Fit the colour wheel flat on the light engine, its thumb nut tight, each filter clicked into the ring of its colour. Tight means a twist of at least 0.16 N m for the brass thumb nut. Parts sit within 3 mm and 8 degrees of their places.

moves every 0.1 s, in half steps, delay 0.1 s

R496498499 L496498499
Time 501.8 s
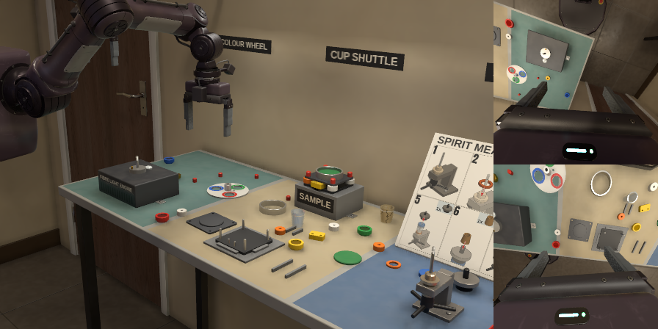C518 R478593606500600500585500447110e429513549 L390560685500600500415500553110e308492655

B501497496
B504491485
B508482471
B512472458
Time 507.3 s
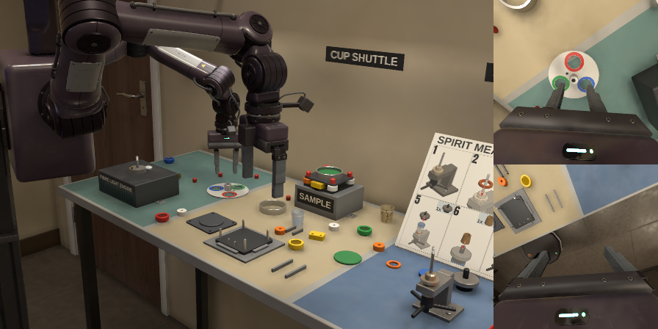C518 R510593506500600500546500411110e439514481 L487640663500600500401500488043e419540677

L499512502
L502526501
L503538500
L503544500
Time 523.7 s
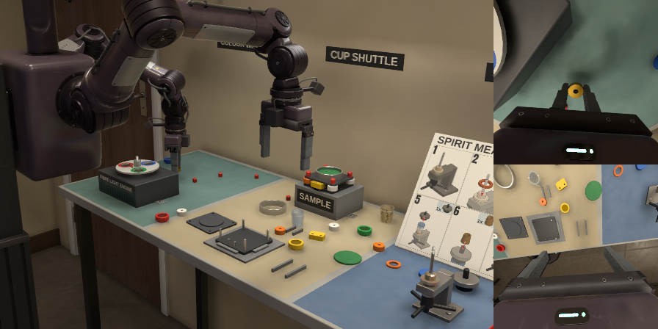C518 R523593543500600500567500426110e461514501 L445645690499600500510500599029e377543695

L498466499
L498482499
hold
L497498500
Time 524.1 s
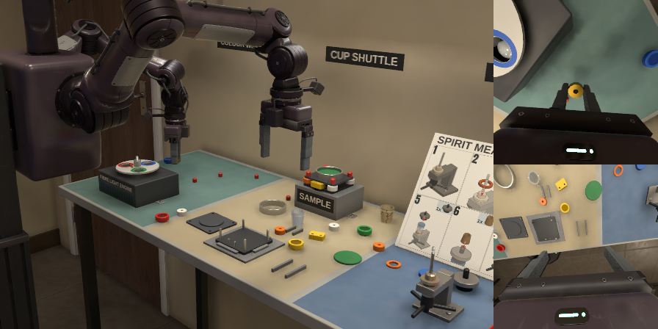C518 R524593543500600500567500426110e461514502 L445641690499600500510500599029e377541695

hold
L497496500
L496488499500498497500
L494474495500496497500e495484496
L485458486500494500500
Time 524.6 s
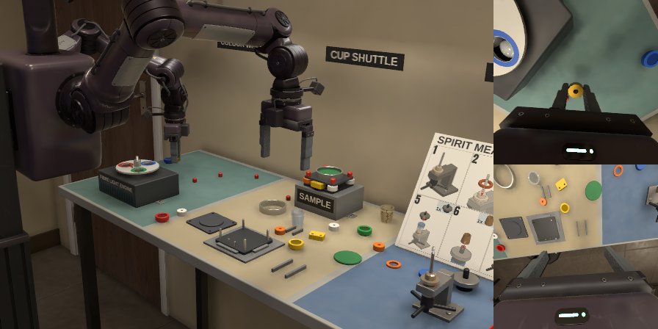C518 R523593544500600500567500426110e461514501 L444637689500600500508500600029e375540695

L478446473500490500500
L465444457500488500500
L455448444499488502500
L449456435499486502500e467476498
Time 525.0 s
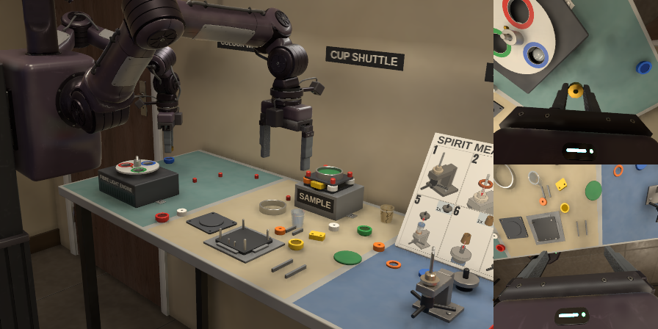C518 R523593543500600500567500426110e461514501 L438626681500600500501500600029e368534695

L445462429500486500500e467464491
L442468427500486500500e469468492
L444476428499486502500e475482496
L451486439499488502500e481492498
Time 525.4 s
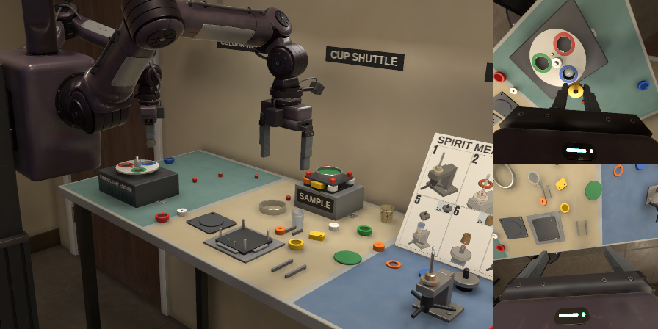C518 R523593543500600500567500426110e461514502 L426620666500600501490499599029e360528694

L460496450497492500500e487498500
L472504467497494500500
L484510481500496500500
L492510491500498500500
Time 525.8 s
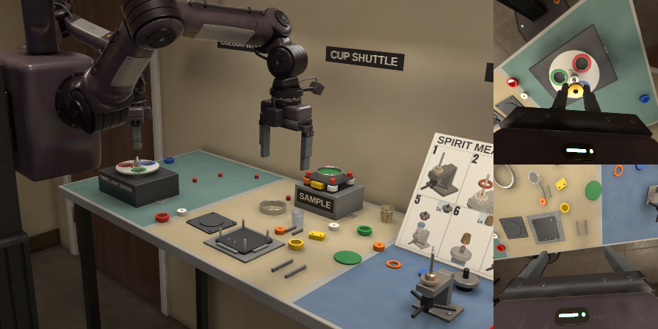C518 R523593543500600500567500426110e461514502 L420620658500600500485500599029e359528694

hold
hold
hold
L497506500500486500500
L499514502500476500500
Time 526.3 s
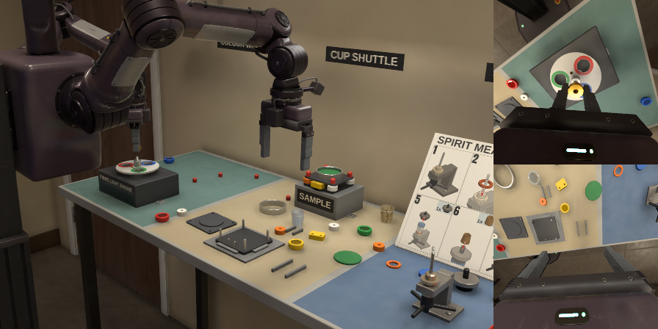C518 R523593543500600500567500426110e461514502 L420621658500600500483500599029e359529695

L500514500500484500500
L498512499500494500500
L497512500
L496512499
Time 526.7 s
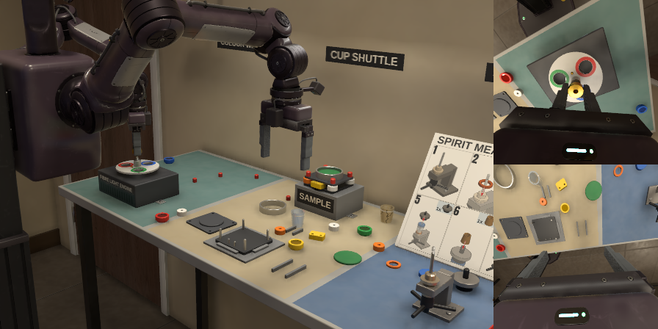C518 R524593543500600500567500426110e461514502 L420624658499600500473500596029e361531695

L496510499
L497510500501508498500
L499504502501544498500
L497502500500582500500e502488494
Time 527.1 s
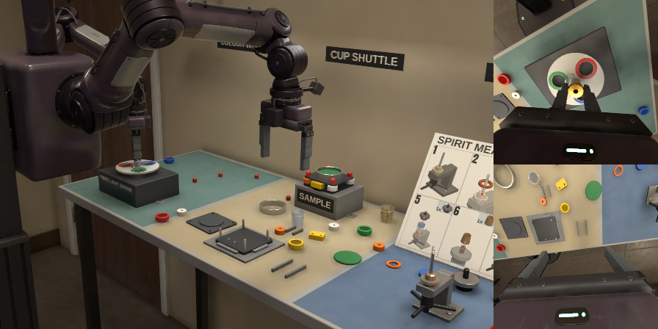C518 R523593543500600500567500426110e461514502 L420626658500600500486500599029e361532695

L497502500500600500500
L497502500500604500500e503486492
L497502500500606500500
L497502500500604500500e503486492
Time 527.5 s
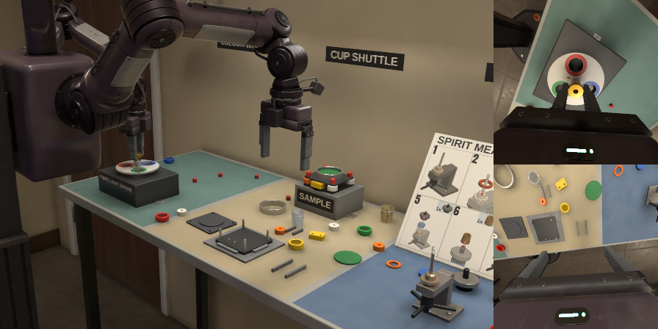C518 R523593543500600500567500426110e461514502 L420626658500600500550500586029e361528694

L497502500500604500500
L497502500500606500500e504486491
L497502500500606500500
L497502500500604500500e506486492
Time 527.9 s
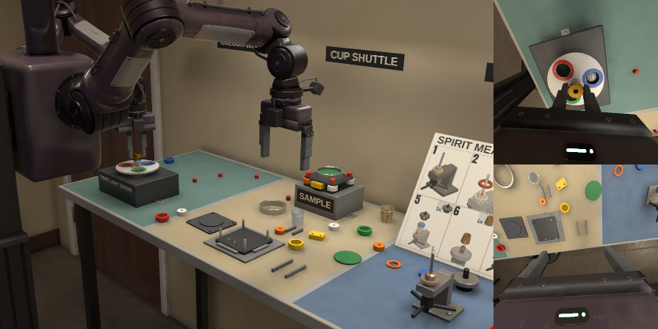C518 R523593543500600500567500426110e461514502 L420626658500600500599500516029e361525692

L497502500500604500500
L497502500500606500500e506484489
L497502500500606500500
L497502500500604500500
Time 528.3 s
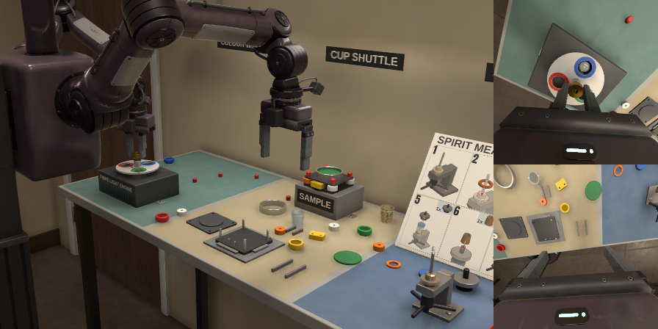C518 R523593543500600500567500426110e461514502 L420626658500600500586500449029e361522690

L497502500500604500500e508484486
L497502500500604500500
L497502500500606500500e504504501
L497502500500604500500
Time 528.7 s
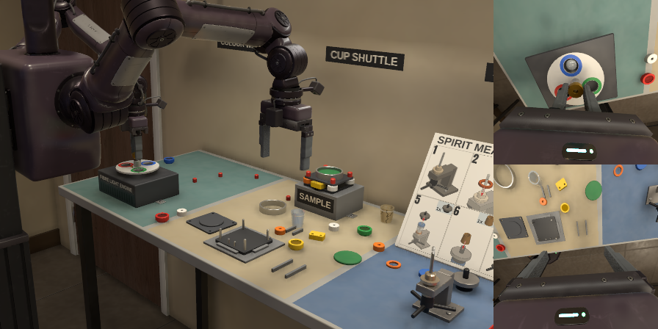C518 R523593543500600500567500426110e461514502 L420626658500600500525500403029e362520689

L497502500500604500500
L497502500500604500500e507502498
L497502500500604500500e505508504
L497502500500604500500
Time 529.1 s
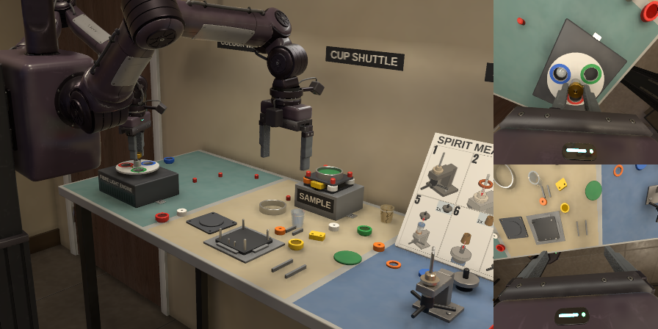C518 R523593543500600500567500426110e461514502 L420627658500600500441500419029e362520689

L497502500500604500500
L497502500500604500500e503506502
L497502500500604500500
L497502500500604500500
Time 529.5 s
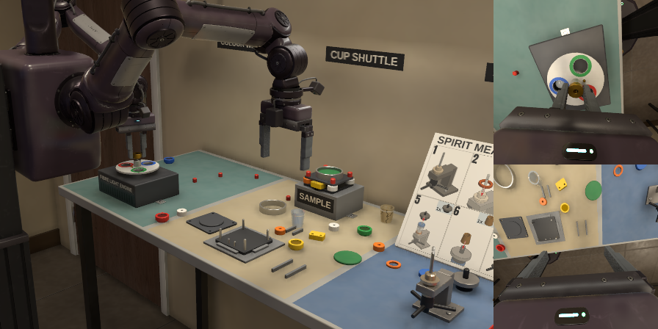C518 R523593543500600500567500426110e461514502 L420627658500600500403500474029e362520688

L497502500500606500500
L497502500500598500500
L497502500500560500500
L497502500500522500500
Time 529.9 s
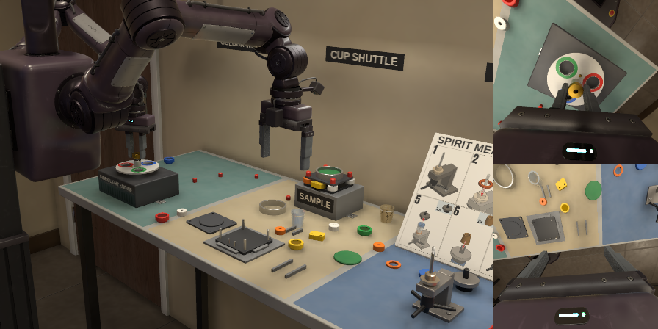C518 R523593543500600500567500426110e461514502 L420627658500600500411500545029e362518687

hold
hold
L497502500500500500514
L497502500500500500509
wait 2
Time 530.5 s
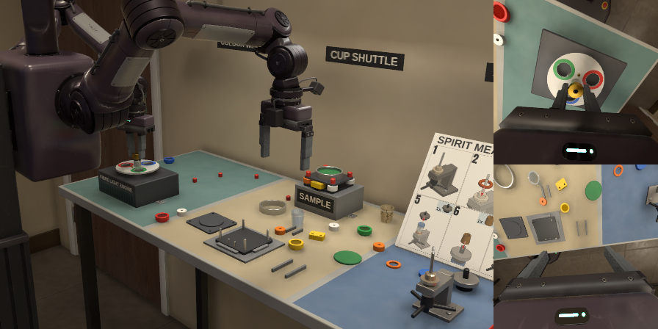C518 R523593543500600500567500426110e461514502 L420627658500600500413500549029e362518687

hold
L497500500
L497498500500492500500
L496498499501454498500e500504503
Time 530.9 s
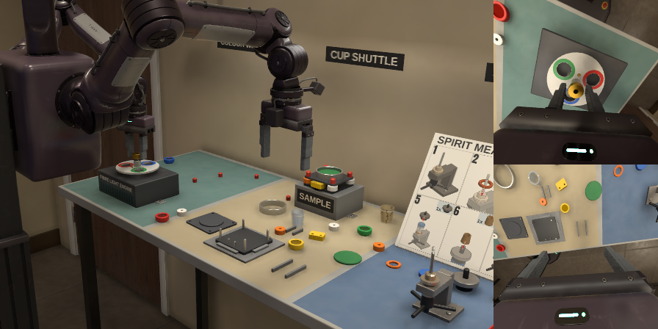C518 R524593543500600500567500426110e461514502 L420627658499600500412500548038e362518687

L496500499501416498500
L497500500500398500500
L499498502500394500500e502516511
L497498500500394500500
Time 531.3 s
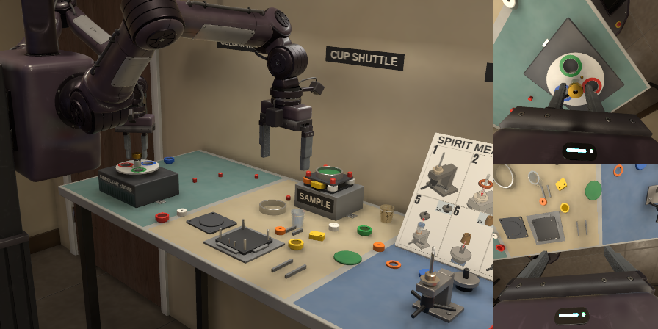C518 R523593543500600500567500426110e461514502 L420627658500600500401500488038e362521689

L498498499500394500500
L496500499500394500500e500514510
L497500500501394498500
L497500500501394498500
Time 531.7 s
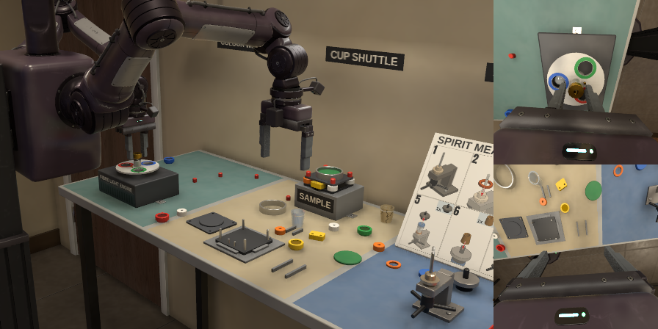C518 R523593543500600500567500426110e461514502 L420627658500600500440500420038e361524691

L497498500500392500500e501514508
L497498500500394500500
L498498499501394498500
L497500500500394500500e502514507
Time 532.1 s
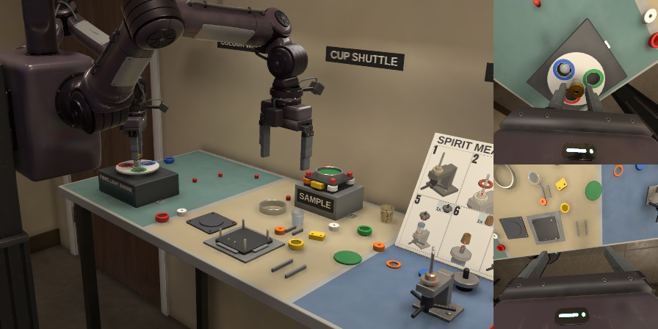C518 R523593543500600500567500426110e461514502 L420627658500600500517500401038e361528693

L497500500500394500500
L497500500500394500500
L497498500500394500500e501512506
L497498500500392500500
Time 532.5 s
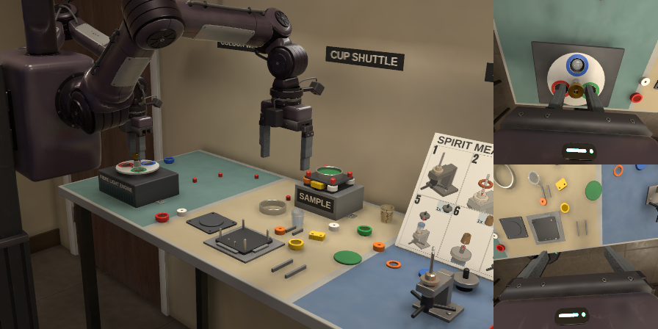C518 R523593543500600500567500426110e461514502 L420627658500600500583500444038e361531695

L496498499501394498500
L497500498500394500500e504510505
L497500500500394500500
L497500500500394500500e504492495
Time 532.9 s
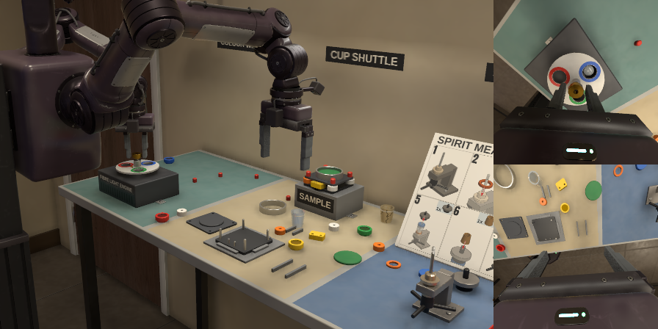C518 R523593543500600500567500426110e461514502 L420627658500600500598500521038e361533696

L497498500500394500500
L497498500500394500500e503500500
L496500499500394500500
L497498500500392500500e504498498
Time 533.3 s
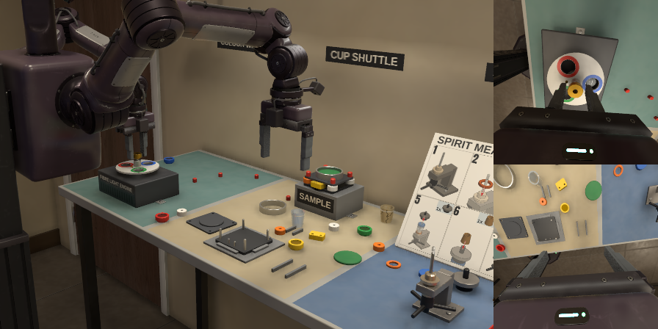C518 R523593543500600500567500426110e461514502 L420627658500600500552500585038e361533696

L497498500500400500500e502490494
L498498499500438500500
hold
hold
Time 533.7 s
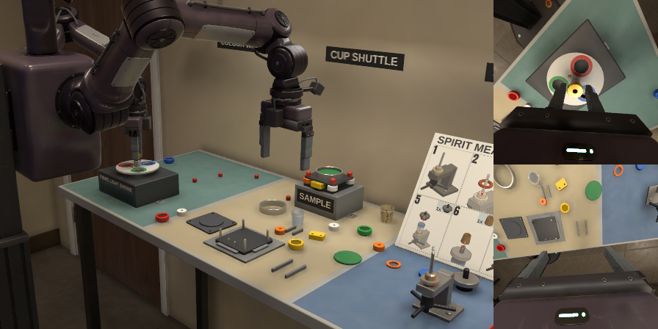C518 R523593543500600500567500426110e461514502 L420626658500600500497500600038e361532695

hold
L497500500500500500463
hold
hold
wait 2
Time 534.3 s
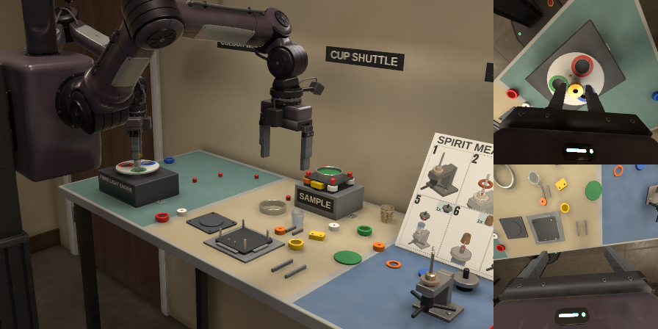C518 R523593543500600500567500426110e461514502 L420627658499600500497500600036e361532695

hold
hold
hold
L496498502500524500500
L496498502500566500500e501488496
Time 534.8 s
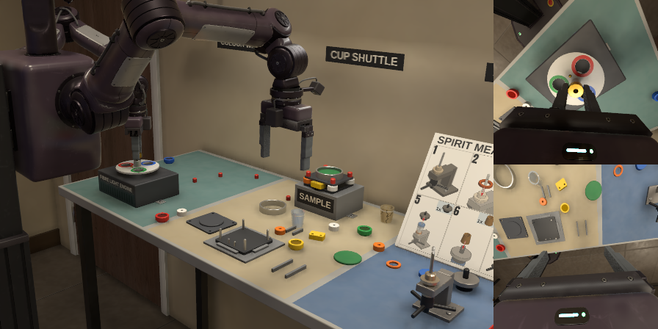C518 R523593543500600500567500426110e461514502 L420627658499600500499500600029e361532695

L496500502500596500500
L496500502500606500500
L496500502500608500500e504484491
L496498502500608500500
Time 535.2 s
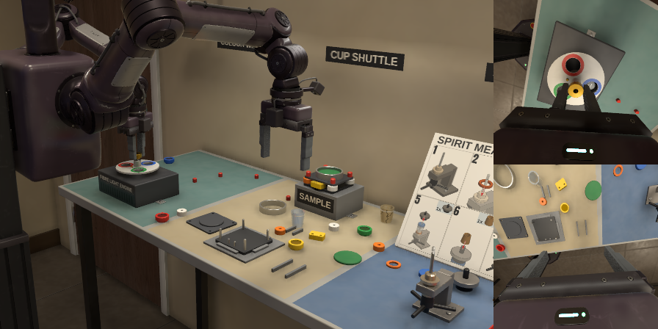C518 R523593543500600500567500426110e461514502 L420627658499600500565500576029e362529694

L496498502500606500500
L496498502500606500500e502484491
L496498502500606500500
L498500503500606500500e503482490
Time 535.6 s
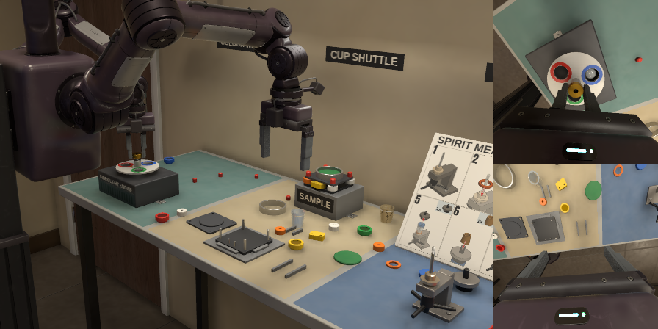C518 R523593543500600500567500426110e461514502 L420627658500600500600500506029e361526692

L498500503500608500500
L498500503500608500500
L498500503500606500500e504482488
L499500502500606500500
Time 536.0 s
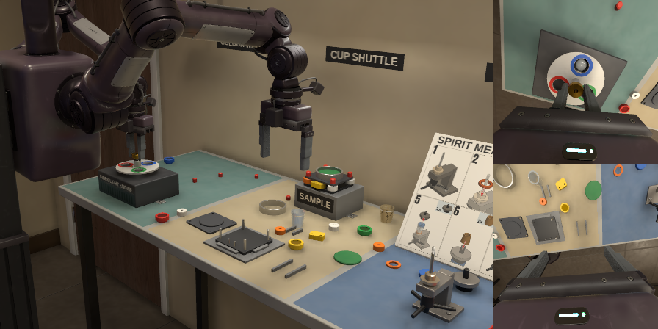C518 R523593543500600500567500426110e461514502 L420627658500600500566500425029e361522690

L499500502500606500500
L499498502500608500500
L499498502500608500500e504498498
L499498502500606500500
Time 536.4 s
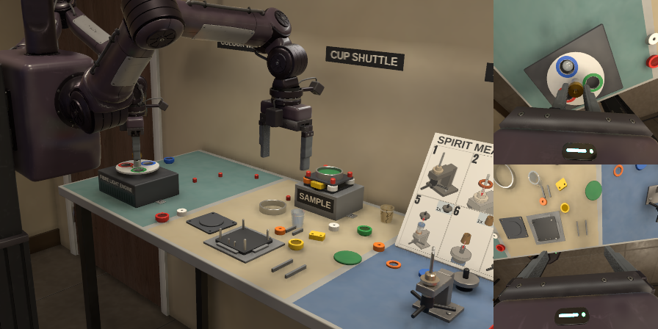C518 R523593543500600500567500426110e461514502 L420627658500600500501500400029e362520689

L499498502500606500500
L499500502500608500500e502502501
L499500502500608500500
L497500500500606500500
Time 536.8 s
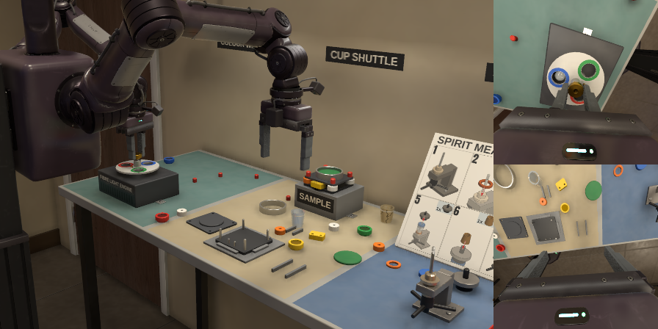C518 R523593543500600500567500426110e461514502 L420627658500600500429500430029e362520688

L498500499500606500500e503500500
L498500499500606500500e502510507
L497500500500606500500
L497498500500608500500
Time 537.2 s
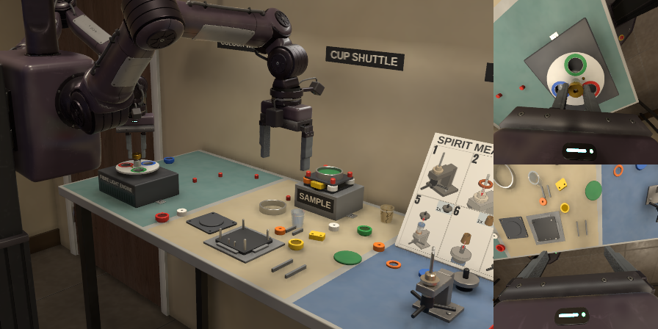C518 R523593544500600500567500426110e461514502 L420627658500600500400500503029e362520688

L497498500500584500500
L497498500500540500500
hold
hold
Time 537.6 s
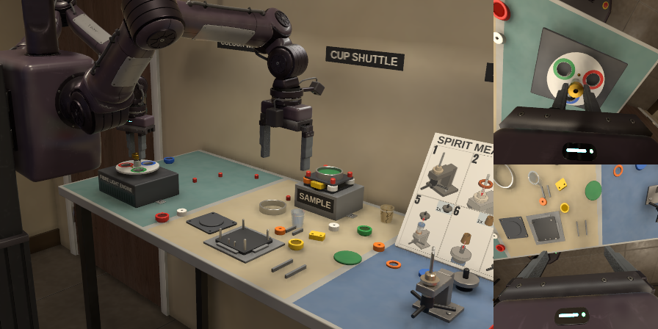C518 R523593543500600500567500426110e461514502 L420627658500600500413500549029e362519687

hold
L497498500500500500515
L497498500500500500509
hold
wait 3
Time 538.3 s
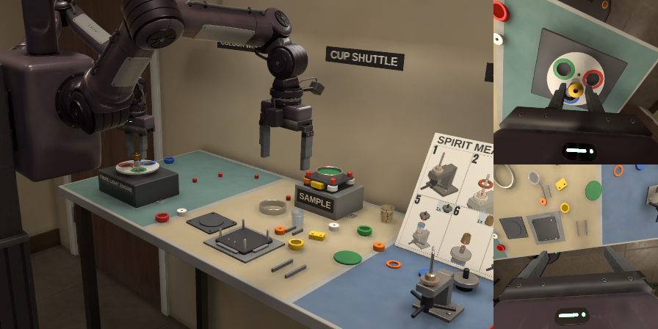C518 R523593543500600500567500426110e461514502 L420627658500600500413500549038e362519687

L496500499500476500500
L496500499500432500500
L497500500500404500500e501512508
L497500500500394500500
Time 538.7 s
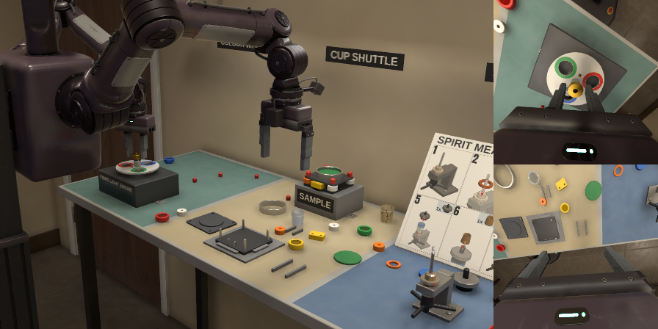C518 R523593543500600500567500426110e461514502 L420627658500600500402500518038e362520689

L498498499500394500500
L498500499501394498500
L497500500501394498500e500514510
L496500499500394500500
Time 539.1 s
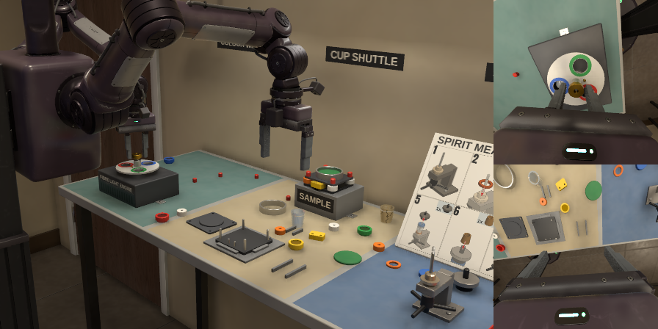C518 R523593543500600500567500426110e461514502 L420627658500600500419500441038e362524691

L496498499500394500500
L497500500500394500500e501514508
L497500500501394498500
L497498500501394498500
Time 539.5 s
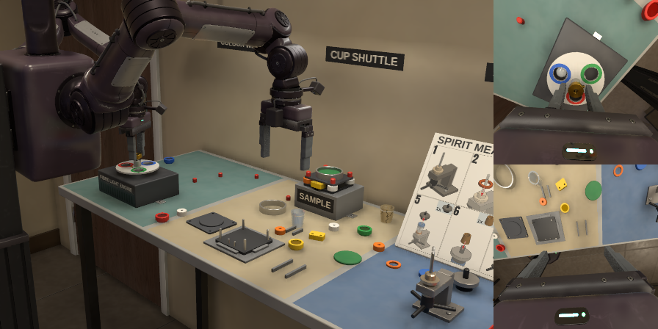C518 R523593543500600500567500426110e461514502 L420627658500600500486500401038e361527693

L497498500500394500500e500510507
L497500500500394500500
L497500500500394500500
L498500499500394500500e502514507
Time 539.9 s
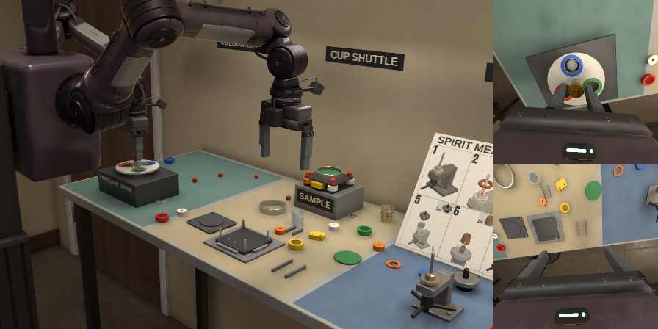C518 R523593543500600500567500426110e461514502 L420627658500600500562500422038e361531695

L497500500500394500500
L496498499501394498500
L496498499500394500500e502510504
L497500500500394500500e506500499
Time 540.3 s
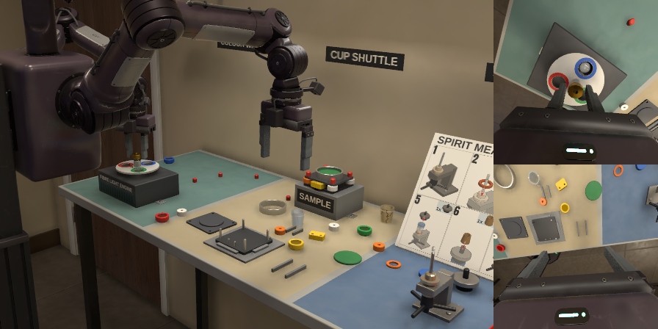C518 R523593543500600500567500426110e461514502 L420627658500600500600500490038e361533696

L498500499500394500500e505488494
L498500499500394500500
L497498500500396500500
L497498500500394500500e502510504
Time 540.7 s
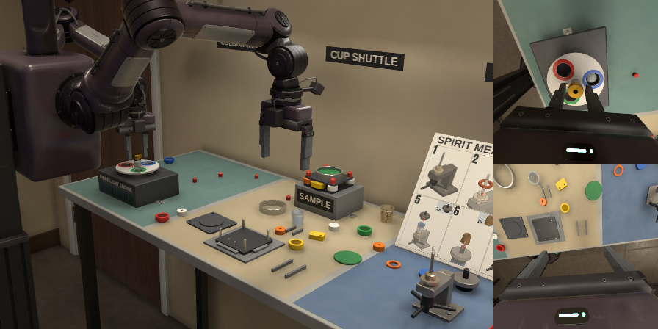C518 R523593543500600500567500426110e461514502 L420627658500600500576500565038e361533696

L497500500500394500500e504490495
L496500499500394500500e502488494
L496498499500418500500
L496498499500460500500
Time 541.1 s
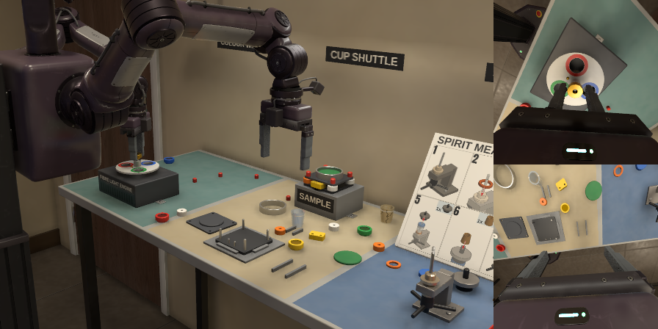C518 R523593543500600500567500426110e461514502 L420627658500600500508500600038e361532696

L497500500
hold
hold
L497498500500500500463
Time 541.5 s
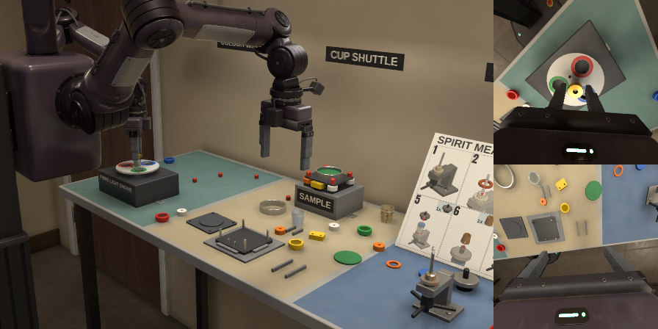C518 R523593543500600500567500426110e461514502 L420627658499600500498500600038e361533696

hold
hold
hold
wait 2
L497500500500524500500
